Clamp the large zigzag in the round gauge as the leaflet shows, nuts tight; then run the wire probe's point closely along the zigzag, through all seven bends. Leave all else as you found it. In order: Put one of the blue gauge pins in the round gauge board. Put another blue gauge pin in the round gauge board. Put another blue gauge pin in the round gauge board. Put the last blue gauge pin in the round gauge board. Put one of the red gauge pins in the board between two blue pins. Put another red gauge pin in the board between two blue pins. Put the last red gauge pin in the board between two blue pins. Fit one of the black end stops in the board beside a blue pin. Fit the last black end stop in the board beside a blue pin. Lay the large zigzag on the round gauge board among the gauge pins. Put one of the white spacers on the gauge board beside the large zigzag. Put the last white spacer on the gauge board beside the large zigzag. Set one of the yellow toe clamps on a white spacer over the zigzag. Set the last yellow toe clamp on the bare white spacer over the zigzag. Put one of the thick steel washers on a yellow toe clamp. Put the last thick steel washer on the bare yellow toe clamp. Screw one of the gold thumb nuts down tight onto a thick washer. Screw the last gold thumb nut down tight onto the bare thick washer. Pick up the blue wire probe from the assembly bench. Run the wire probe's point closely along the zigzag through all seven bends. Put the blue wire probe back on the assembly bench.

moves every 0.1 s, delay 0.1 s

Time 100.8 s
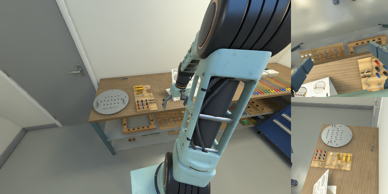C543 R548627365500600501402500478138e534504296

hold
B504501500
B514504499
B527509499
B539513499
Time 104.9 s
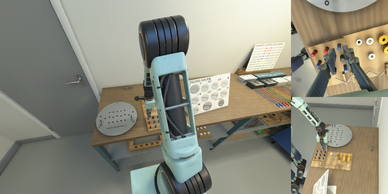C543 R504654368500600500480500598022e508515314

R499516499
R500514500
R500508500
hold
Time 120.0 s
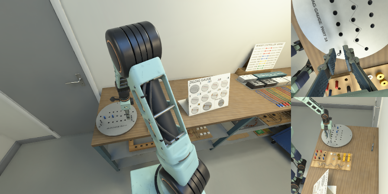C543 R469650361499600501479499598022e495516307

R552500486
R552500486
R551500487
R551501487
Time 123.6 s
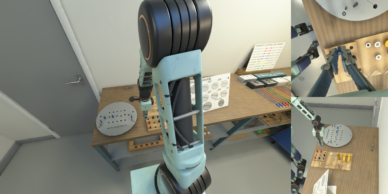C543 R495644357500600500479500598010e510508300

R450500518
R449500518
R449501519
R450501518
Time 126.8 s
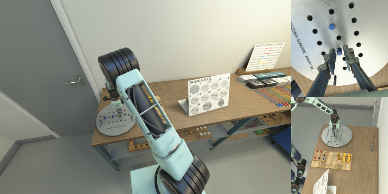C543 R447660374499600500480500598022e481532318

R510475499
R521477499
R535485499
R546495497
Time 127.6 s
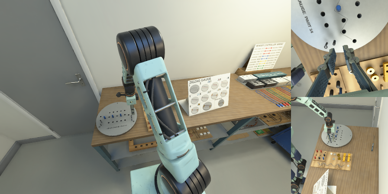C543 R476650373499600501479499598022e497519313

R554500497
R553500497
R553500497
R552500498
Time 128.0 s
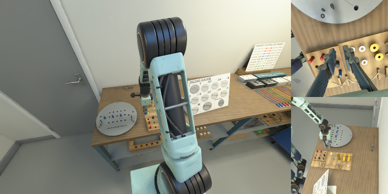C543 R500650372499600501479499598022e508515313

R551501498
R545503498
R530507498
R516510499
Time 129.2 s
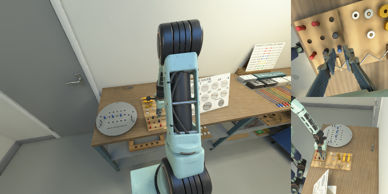C543 R523657371500600500479500598022e519516318

R500508499
hold
hold
R500500500500500500478
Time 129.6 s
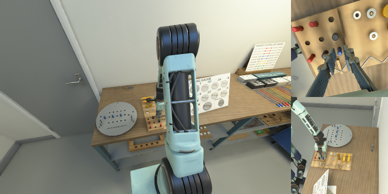C543 R523660371500600500479499598022e519518321

hold
hold
hold
hold
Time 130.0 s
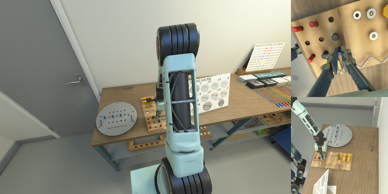C543 R523660371500600500480500598010e519518321

hold
R500498500
R500492500
R500483500
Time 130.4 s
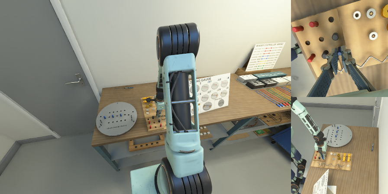C543 R523659371500600500480500598010e519518321

R497473500e504487482
R491467501e502486478
R479473502e493490483
R465482504
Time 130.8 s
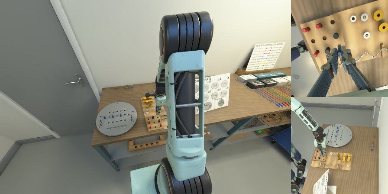C543 R520647372500600501479499598010e519513313

R455492506
R449497506
R448500506
R447500506
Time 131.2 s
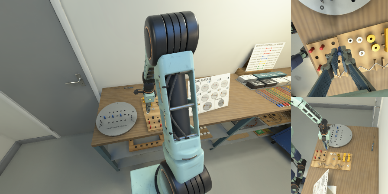C543 R500644373500600500479500598010e512512311

R447500506
R447501506
R449503506
R453506505
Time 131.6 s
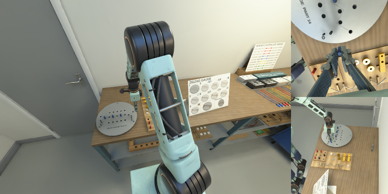C543 R477644376500600500480500598010e501517313

R464516504
R477526503
R489525502
R497519500
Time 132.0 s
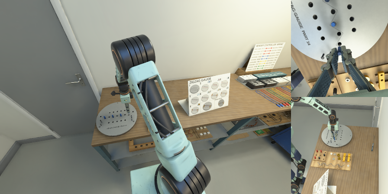C543 R463652377500600499480501598010e492524317

R500509500501500501500
hold
hold
hold
hold
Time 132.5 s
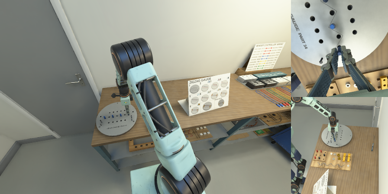C543 R463656377499600500480499598010e491526318

hold
R501500499
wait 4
R499501500
R499503500
R500504500
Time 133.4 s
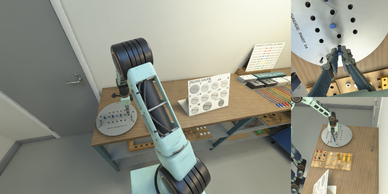C543 R463656377499600500480499598010e491526318

R500505500
R500505500
R500505500
R500505500
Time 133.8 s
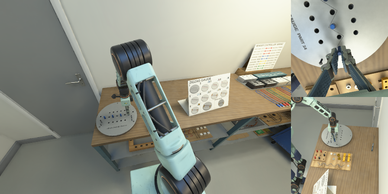C543 R463658377499600500480500598010e490527319

R500505500
R500505500
R500504500500500500512
hold
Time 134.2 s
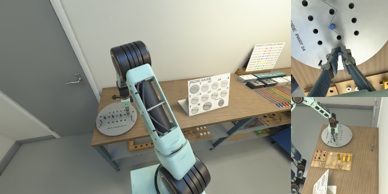C543 R463660377499600500480500598010e489528320

hold
hold
hold
hold
R500492500
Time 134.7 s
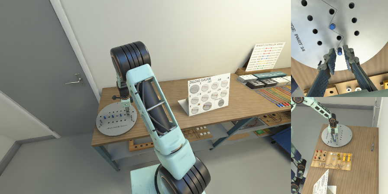C543 R463660377499600500480499598022e489528320

R501483500
R507477497
R515476493
R527484487
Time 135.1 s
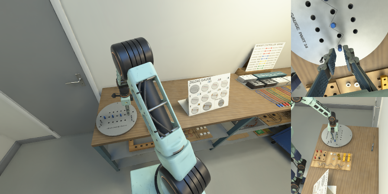C543 R464654376499600501480499598022e492524317

R537493482
R543498480
R545500479
R544500479
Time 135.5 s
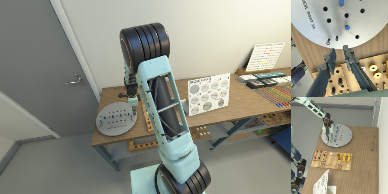C543 R479650369499600501480499598022e500516311

R544500479
R541502480
R536504483
R525507489
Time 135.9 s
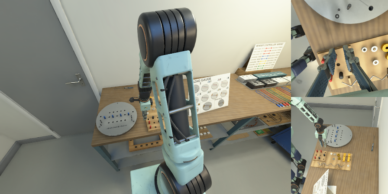C543 R499650361499600501479499598022e510511307

R514509494
R505506498
hold
hold
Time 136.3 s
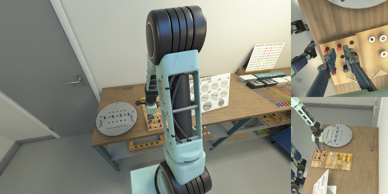C543 R506653357499600501479499598022e513511307

hold
R500507500
R500514500
R499516500
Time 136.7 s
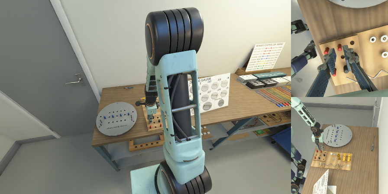C543 R506655357499600501480499598022e512511309

R499513500
R500508500
hold
hold
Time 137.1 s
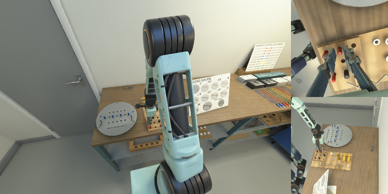C543 R506660357499600501479499598022e511514313

R500499500500500500478
hold
hold
hold
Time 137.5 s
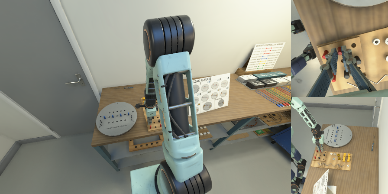C543 R506660357499600501479499598011e511514313

hold
hold
R500499500
R500492500
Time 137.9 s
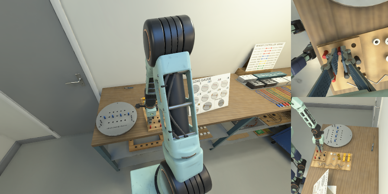C543 R506660357499600501479499598010e511514313

R500484500
R497474500
R492467501
R479472503
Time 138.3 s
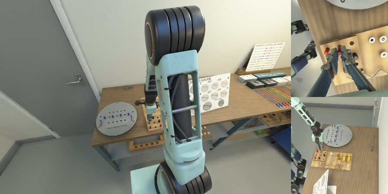C543 R505651357499600501479499598010e512511307

R466481506
R455491509
R450498509e483508507
R449501509
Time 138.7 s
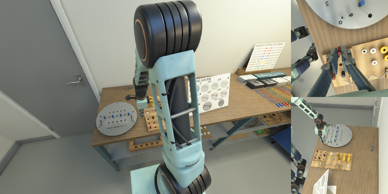C543 R489644360500600500480500598010e508509302

R450500509
R447500509
R447500509
R449500509
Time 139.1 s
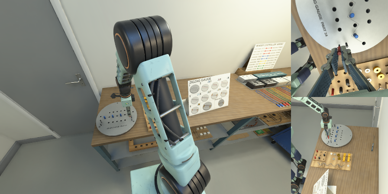C543 R466644363500600500480500598010e498514306

R449500509
R448500510
R448501510
R450503509
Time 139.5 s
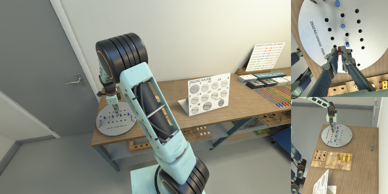C543 R443643367500600500480500598010e487521309

R453506508
R466517506
R477526504
R489526503
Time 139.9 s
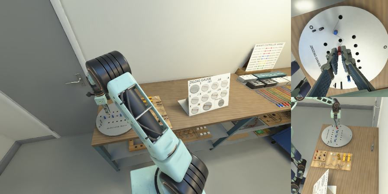C543 R425649370500600499480501598010e476532313

R497518501
R501509500
hold
R500500500
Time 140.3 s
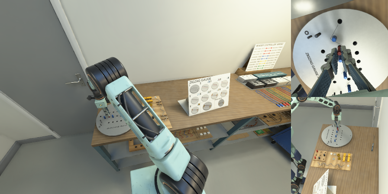C543 R424655370499600500480500598010e472537315

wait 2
R500501500
R500502501
R500503501
R500504500
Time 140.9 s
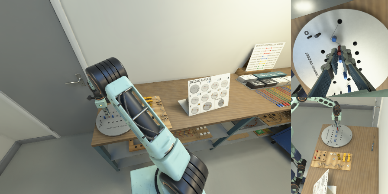C543 R423656370499600500480500598010e472538315

R500505500
R500505500
R500505500
R500505500
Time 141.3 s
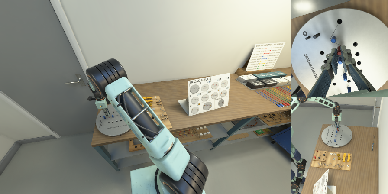C543 R423658371499600500480500598010e472539316

R500505500
R500504500500500500512
R500503500
hold
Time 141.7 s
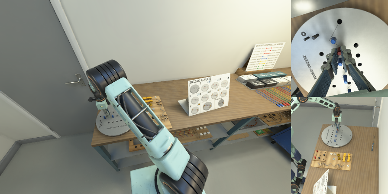C543 R423660371499600500480500598012e471540316

hold
hold
hold
R501491500
R502481499
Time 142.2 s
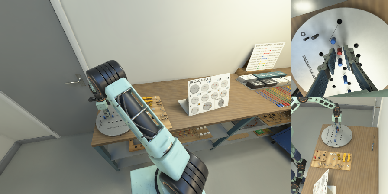C543 R423660371499600500480500598022e471540316

R509476497
R519476494
R533485491
R544494488
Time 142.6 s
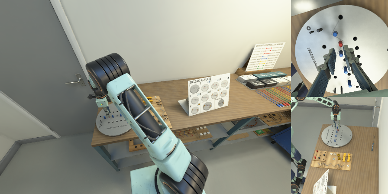C543 R428651369499600500480500598022e476533313

R550499486
R551500485
R552500485
R550500485
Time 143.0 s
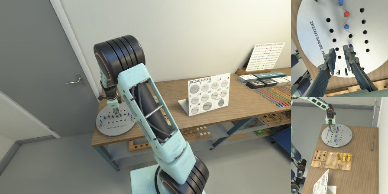C543 R449650364499600501480499598022e487521309

R551500485
R550500485
R550500486
R551500485
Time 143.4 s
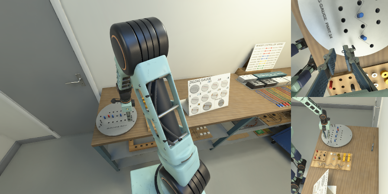C543 R471650357499600501479499598022e498514305

R550500485
R550500486
R549501486
R543503488
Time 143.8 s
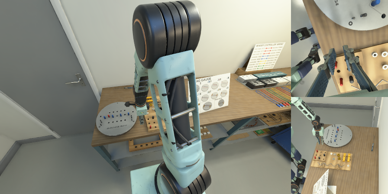C543 R494650351499600501479499598022e509508302

R530507491
R515509496
R506506498
hold
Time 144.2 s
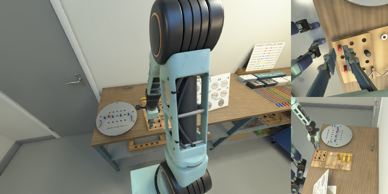C543 R507652348499600501479499598022e514508302

R500500500
hold
hold
hold
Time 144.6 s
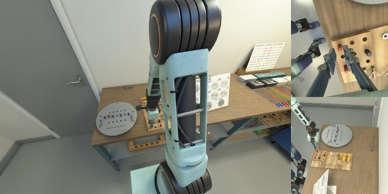C543 R508653348500600501479499598022e514508302

R500507500
R500514500
R500517500
R500514500
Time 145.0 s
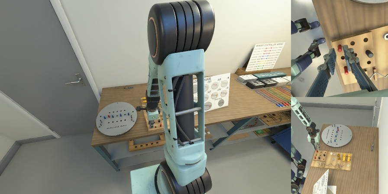C543 R508656348500600500479500598022e513509305

R500507500
hold
R500500500
R500500500500500500478
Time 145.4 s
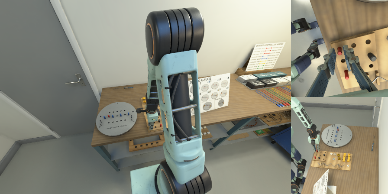C543 R508660348500600500479500598022e512511308

hold
hold
hold
hold
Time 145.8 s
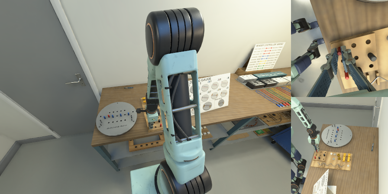C543 R508660348500600500479500598010e512511309

hold
R500496500
R500488500e506493490
R498478500
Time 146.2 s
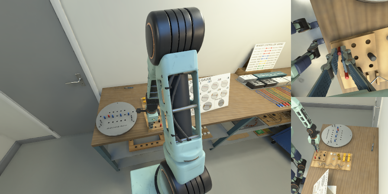C543 R508658348499600501479499598010e514510306

R495468502
R486469505
R473477511
R461488516
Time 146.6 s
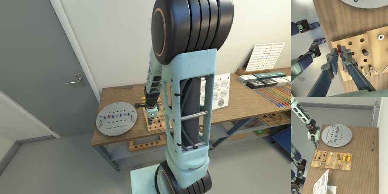C543 R505647349499600501479499598010e515506298

R454496519
R451500520
R451500520
R451500520
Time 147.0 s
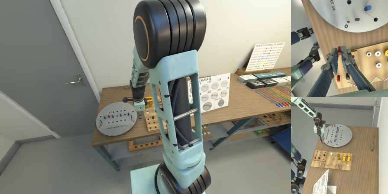C543 R486644356500600500479500598010e507509301

R450500520
R449500520
R450500519
R451501519
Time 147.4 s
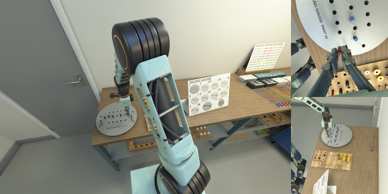C543 R464644364500600500480500598010e496516307

R453504519
R460511516
R471522512
R485526507
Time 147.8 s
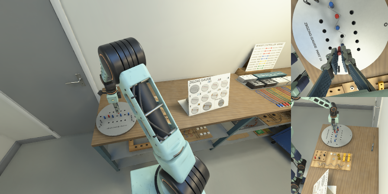C543 R443646372500600499480501598010e484526313

R494523503
R499514500
R501506499
R501501500
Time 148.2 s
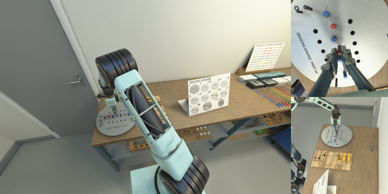C543 R439655374499600500480500598010e480532317

hold
hold
R500501500
R500504500
R500505500
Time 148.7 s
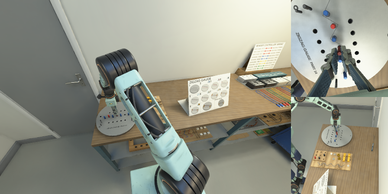C543 R439656374499600500480500598010e480533317

R500506500
R500506500
R500505500
R500505500
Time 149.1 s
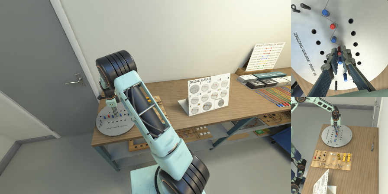C543 R439658374499600500480500598010e479534318

R500505500
R500504500500500500512
R500502500
hold
